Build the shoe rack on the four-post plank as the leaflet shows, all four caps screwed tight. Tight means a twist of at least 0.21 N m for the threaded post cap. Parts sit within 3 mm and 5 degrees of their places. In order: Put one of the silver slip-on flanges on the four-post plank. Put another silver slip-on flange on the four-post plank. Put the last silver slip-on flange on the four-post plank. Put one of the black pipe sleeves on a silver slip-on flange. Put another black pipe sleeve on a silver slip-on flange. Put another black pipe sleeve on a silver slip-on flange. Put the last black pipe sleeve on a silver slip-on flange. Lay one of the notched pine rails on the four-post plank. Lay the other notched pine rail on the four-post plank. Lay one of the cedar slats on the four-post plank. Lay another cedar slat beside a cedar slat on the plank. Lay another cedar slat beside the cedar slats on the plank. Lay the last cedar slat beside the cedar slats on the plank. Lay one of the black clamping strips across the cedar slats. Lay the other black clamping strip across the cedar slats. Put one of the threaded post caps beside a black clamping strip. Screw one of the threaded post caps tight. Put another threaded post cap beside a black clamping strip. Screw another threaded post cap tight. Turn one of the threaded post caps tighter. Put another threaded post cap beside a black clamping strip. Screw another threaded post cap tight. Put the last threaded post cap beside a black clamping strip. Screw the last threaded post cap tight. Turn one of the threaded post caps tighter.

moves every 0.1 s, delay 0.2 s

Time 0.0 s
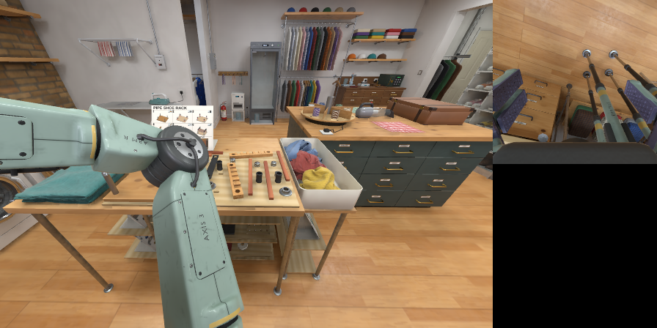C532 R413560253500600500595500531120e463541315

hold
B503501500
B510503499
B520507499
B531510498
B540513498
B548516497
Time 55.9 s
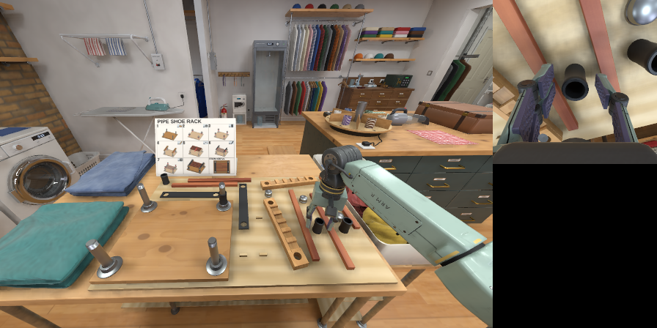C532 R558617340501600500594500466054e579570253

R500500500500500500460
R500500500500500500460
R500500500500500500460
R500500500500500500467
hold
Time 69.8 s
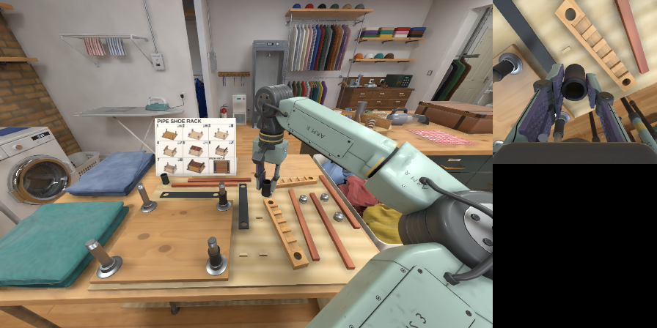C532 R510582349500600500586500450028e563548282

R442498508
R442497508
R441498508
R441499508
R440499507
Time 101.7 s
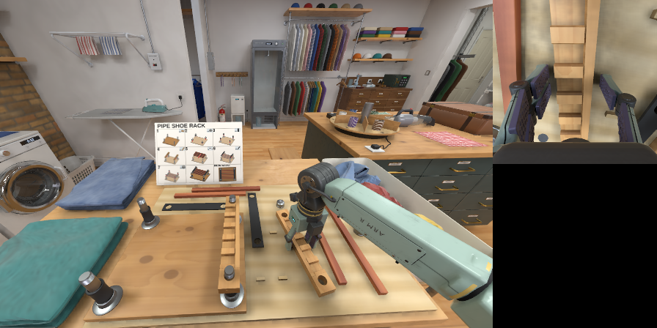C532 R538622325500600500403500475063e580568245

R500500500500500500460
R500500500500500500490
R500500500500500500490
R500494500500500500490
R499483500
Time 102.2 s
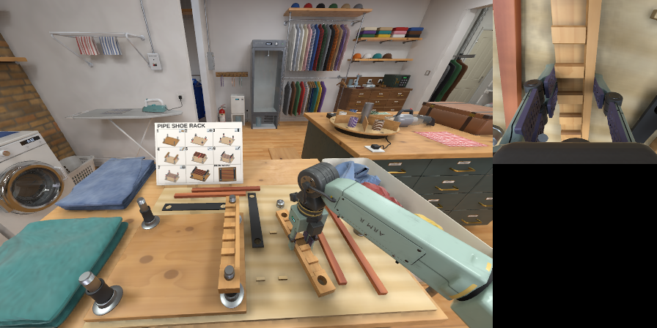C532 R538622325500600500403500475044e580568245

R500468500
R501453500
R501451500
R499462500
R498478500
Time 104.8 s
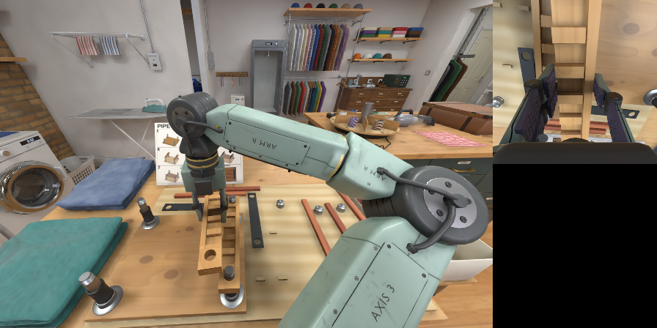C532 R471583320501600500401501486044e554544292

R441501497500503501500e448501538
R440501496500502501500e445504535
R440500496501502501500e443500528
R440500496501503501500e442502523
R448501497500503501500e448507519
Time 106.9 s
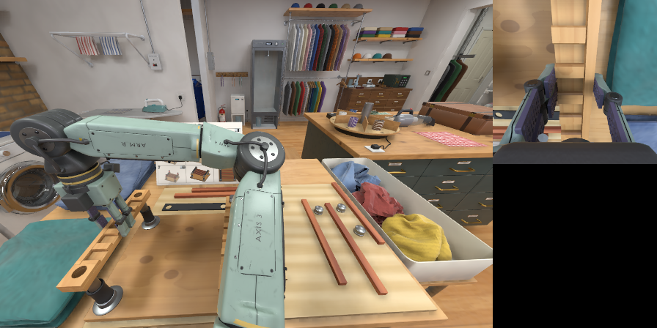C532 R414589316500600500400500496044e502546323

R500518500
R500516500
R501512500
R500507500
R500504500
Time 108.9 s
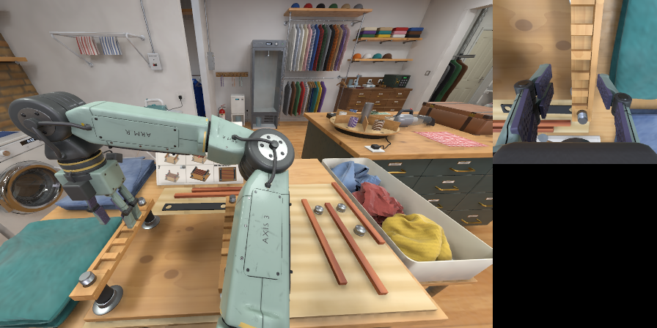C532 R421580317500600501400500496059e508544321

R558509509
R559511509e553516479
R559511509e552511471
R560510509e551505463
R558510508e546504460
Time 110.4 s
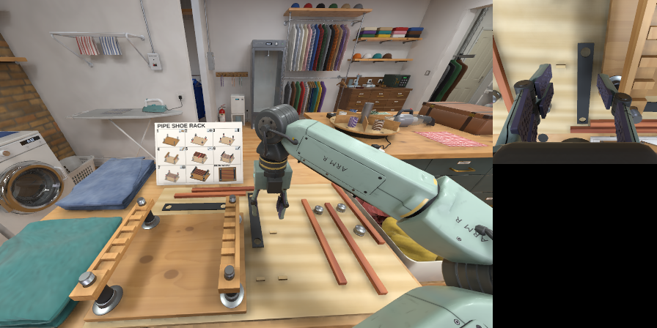C532 R515590330499600500400499496059e573555265

R558512508
R554518507
R549524507e503504486
R537529506e501500489
R523530505
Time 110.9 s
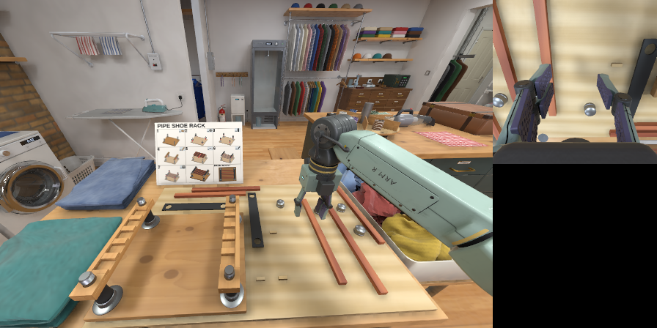C532 R546597334499600500400499496059e577559252

R511526504
R503518502
R500509500
R500503500
hold
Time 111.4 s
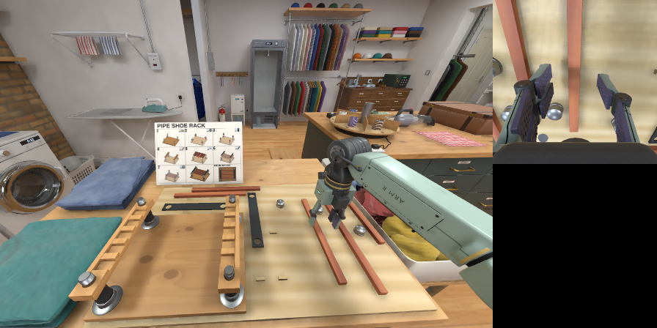C532 R558610336500600500400500496059e578562249

hold
R500508501500500500482
R500517501
R500521501
R500520500
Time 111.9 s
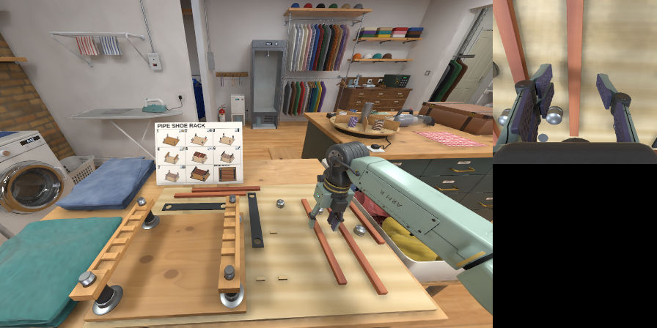C532 R558613336500600500400500496055e578563249

R500514500
R500509501500501500500
hold
R500501500
hold
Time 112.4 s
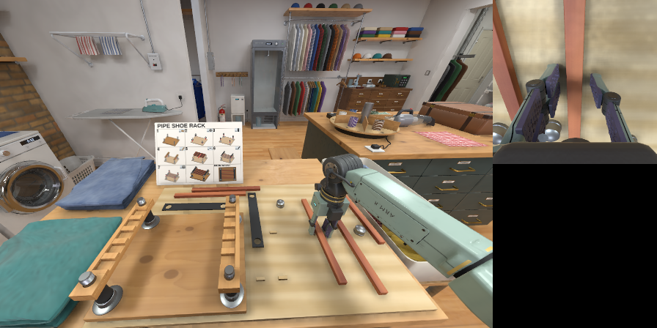C532 R558622337500600500400500497041e579567249

hold
R500500500500500500460
hold
hold
hold
hold
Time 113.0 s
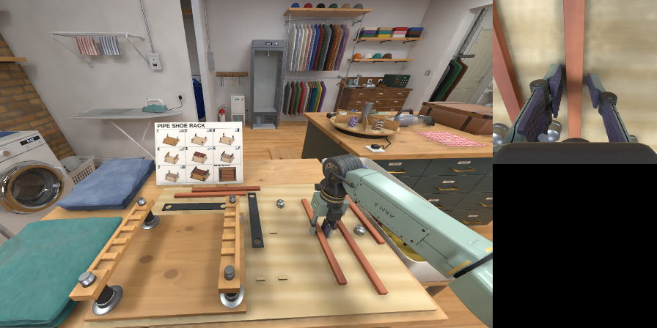C532 R558622337500600500400500497031e579568249

hold
hold
hold
R500498500
R500488500
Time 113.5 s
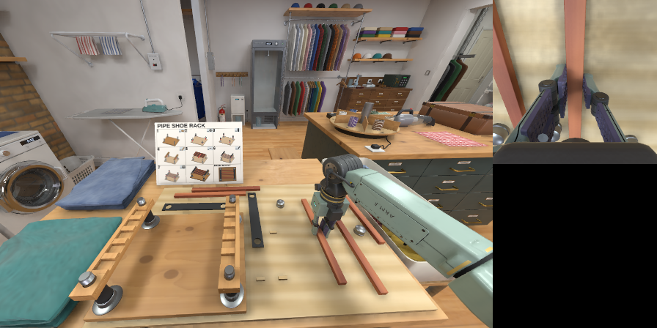C532 R558622337500600500400500497020e579568249

R500476500
R500461499
R500451499
R499457500
R498471500499499500500
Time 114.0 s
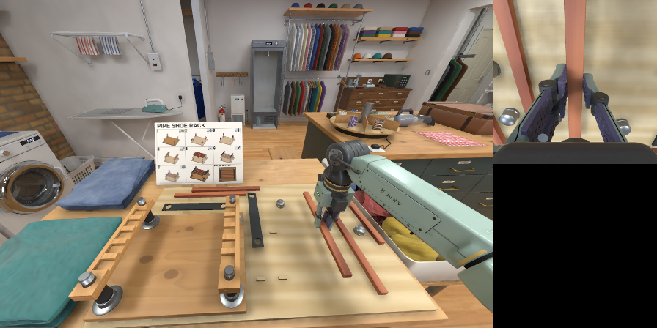C532 R558608336500600500400500497019e578563249

R499485500
hold
hold
hold
hold
R497489501500499500500
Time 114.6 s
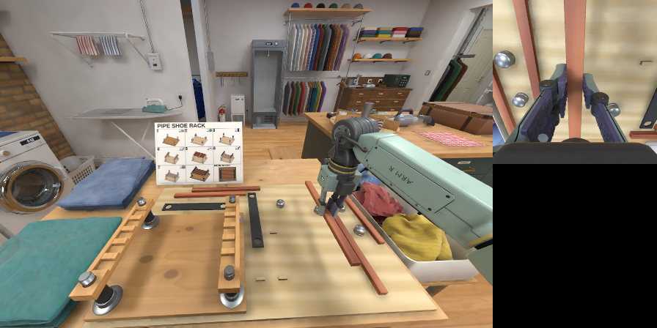C532 R557598336500600500400500496019e576556250

R493477502500497500500
R478469501500491500500
R463469500500485500500
R450477501500480500500
R443488500500477500500
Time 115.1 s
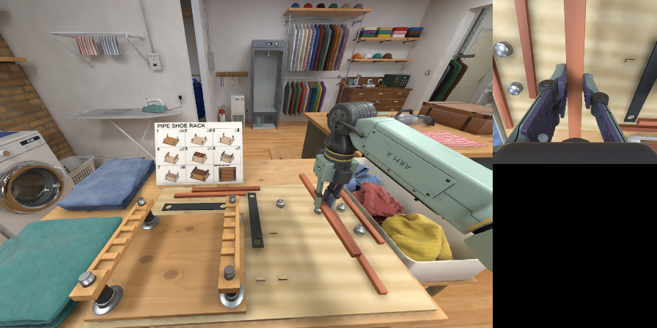C532 R551588337500600500401500487019e574552252

R440496499500475501500
R440499499500475501500
R443500499500476501500
R443500499500475501500
R443500500499475501500e486504541
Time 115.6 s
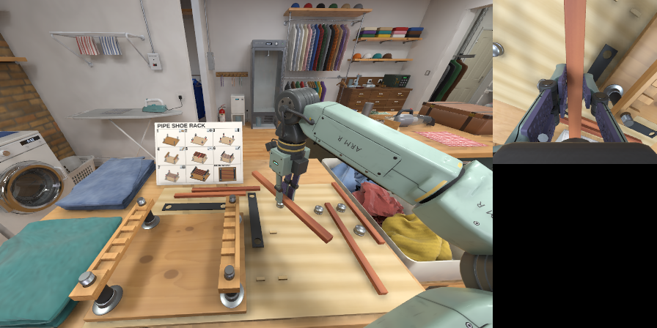C532 R520583336501600500416501445019e570548264

R440499501500475500500e481504545
R440500501500476500500e476498542
R439499500500475501500
R439499500500475501500
R439500500500476501500e464503543
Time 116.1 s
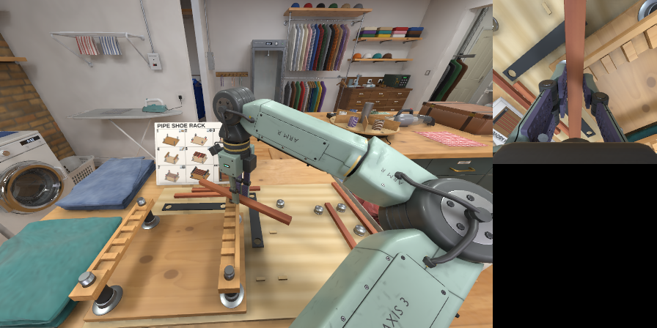C532 R488583336501600500450500413019e560548286

R440502501500476501500e460506543
R443505502500477501500e459505538
R453512501500481501500
R467520500501486501500
R483521500501492501500
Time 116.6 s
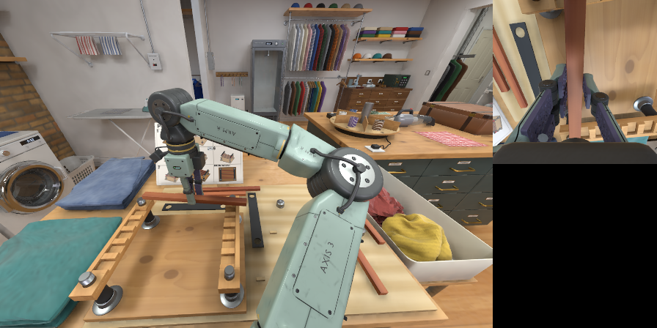C532 R456584337501600499493499400019e540548308

R495517500500497501500
R500510500
R501504500500500500500
hold
hold
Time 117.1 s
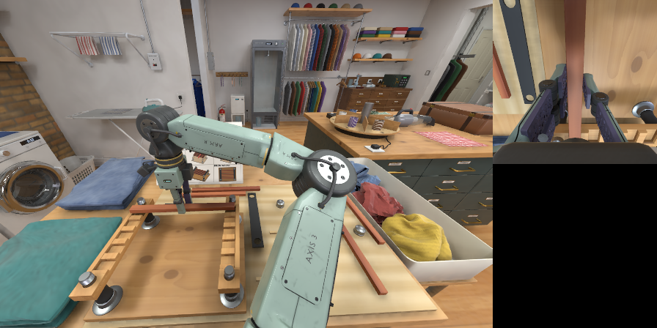C532 R449592336500600500504500400019e534552314

hold
R500500501
R500502501
R500503500
R500504499
R500504500
R500504501
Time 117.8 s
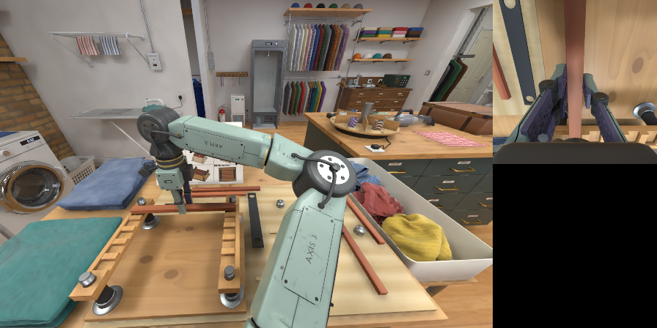C532 R449593337500600500504500400019e534553314

R500504500
R500504500
R500503500
hold
hold
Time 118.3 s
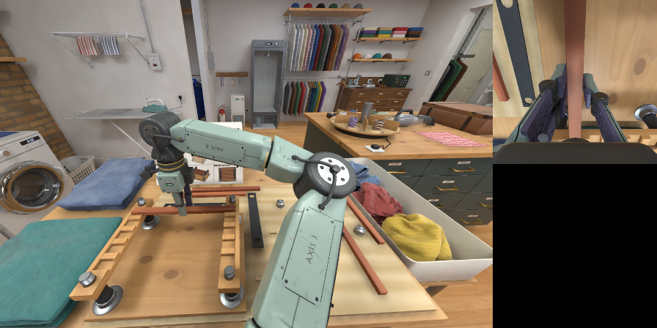C532 R449595337500600500504500400019e535554315

R500500500500500500515
R500500500500500500509
hold
hold
R500498500
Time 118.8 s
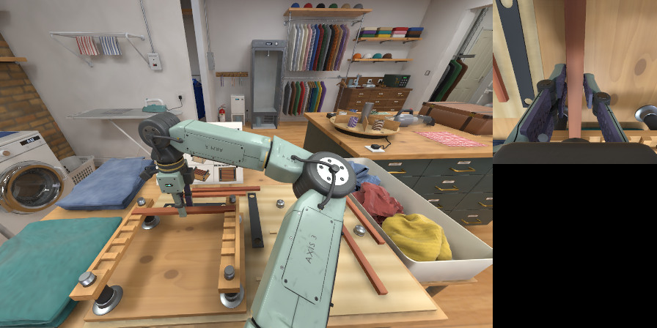C532 R449596337500600500504500400026e534554315

R500490500
R502479500500501500500
R512467501500504500500
R525461502500507500500
R541470505500511500500
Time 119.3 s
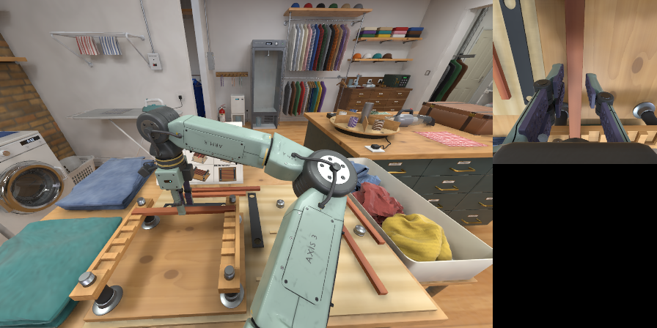C532 R449591337500600500503500400029e534552314

R551487507500515500500
R556501508500517500500
R559510509500517500500
R558513509499516499500
R557513509499516499500e529509469
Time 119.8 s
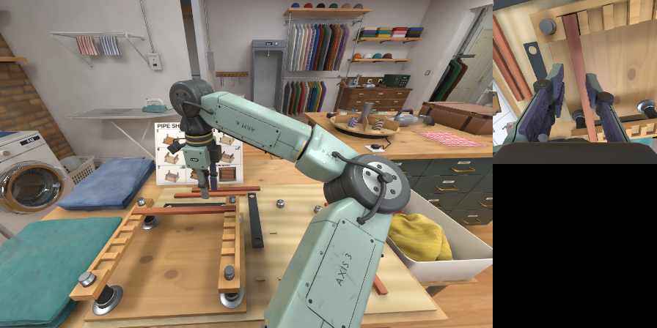C532 R472580339499600500481500402029e548549302

R556513508500517499500e526497461
R558513508500517499500e523496461
R557512507500516499500
R557514508500516500500
R557513509500517500500
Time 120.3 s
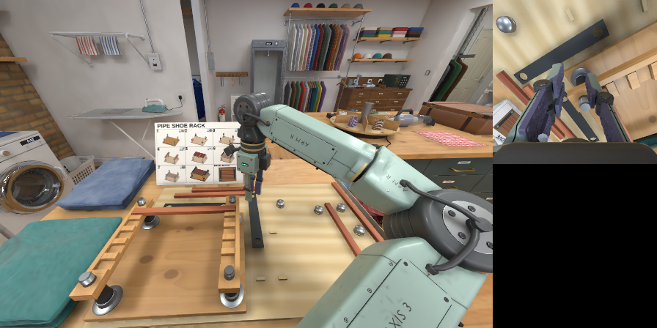C532 R504587344500600500451500413029e564552283

R557512509500517499500
R558512508501517499500
R557513507501516499500
R556513507500516499500e505501485
R556513507500517499500e502493485
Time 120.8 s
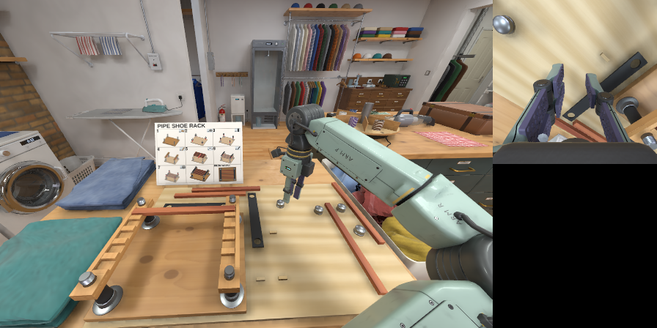C532 R535594349499600500426499433029e572558270

R555511507500517499500e501495490
R556511507500517499500e502503495
R556511509501516499500e502507502
R556511510501516499500e500506506
R557511509500517499500
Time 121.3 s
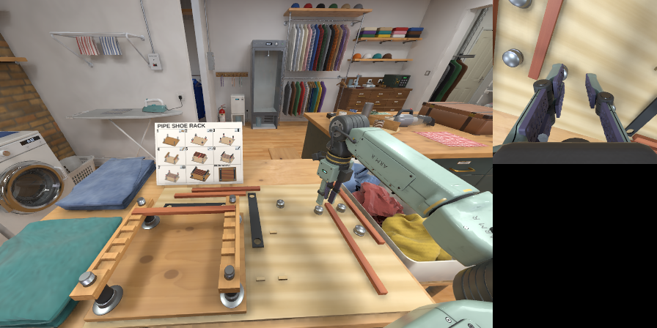C532 R566601352499600499409499459029e574558265

R557510508500516499500
R549511507501514499500
R538511506501511499500
R523512505500507499500
R512512504
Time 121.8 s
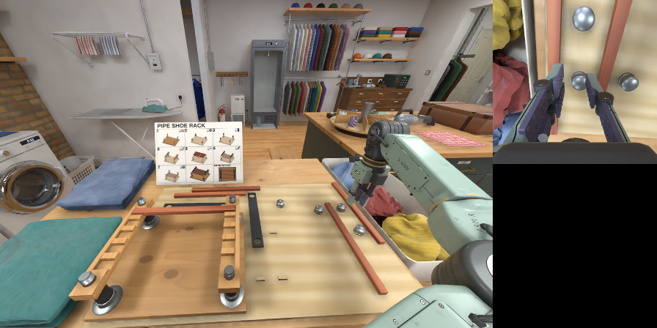C532 R596606356499600500401499488029e573562270

R503507503501501499500
hold
hold
hold
R499508500500500500512
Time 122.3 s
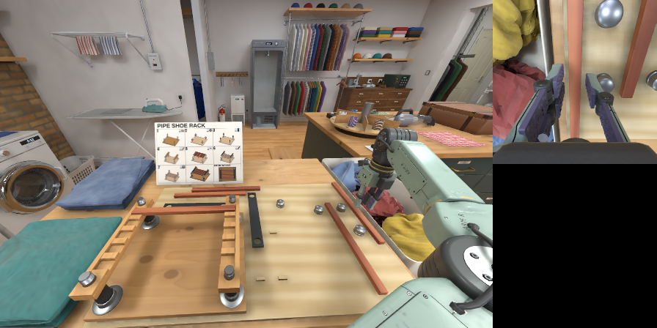C532 R603611357500600500400500495029e573565273

R499517500
R500521500
R500520500
R500515500
R500510500
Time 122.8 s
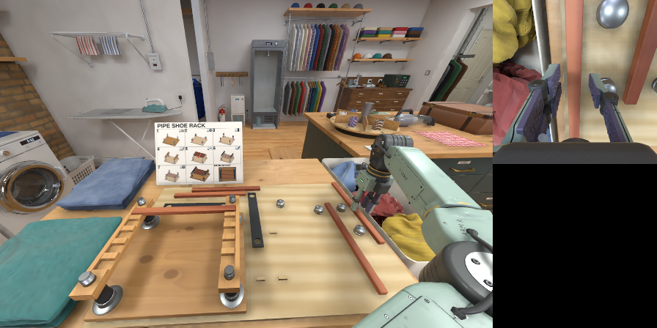C532 R603617357500600500400500495040e574567272

R500505500
hold
hold
R500500500500499500460
hold
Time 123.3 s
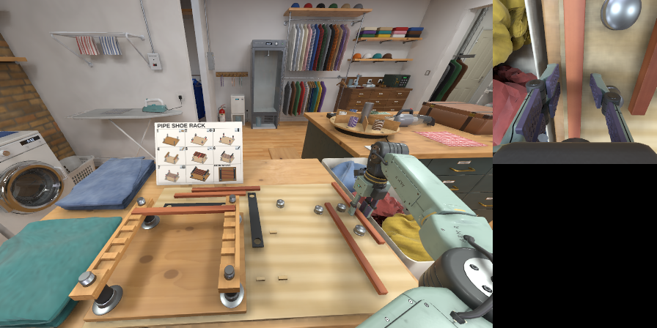C532 R603621357500600500400500495041e575570272

hold
hold
hold
hold
hold
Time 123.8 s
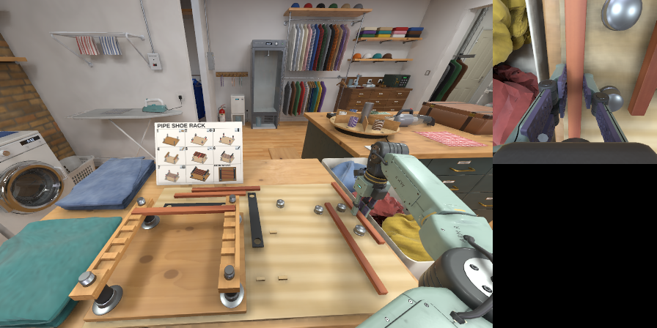C532 R603621357500600500400500494020e575570272

hold
R500498500
R500488499
R500474499
R497458498500499500500
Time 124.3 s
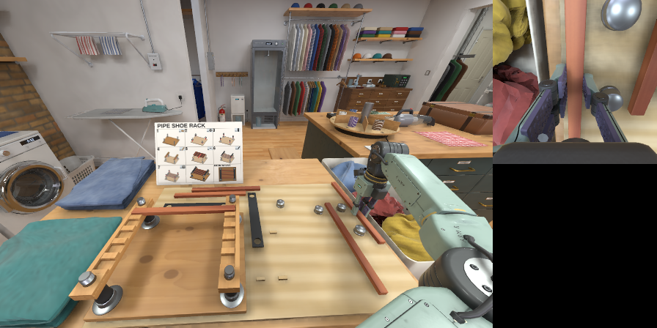C532 R603621357500600500400500494019e575570272

R492449497500498500500
R487456497500496500500
R485473497499495500500
R490489499
R497497500
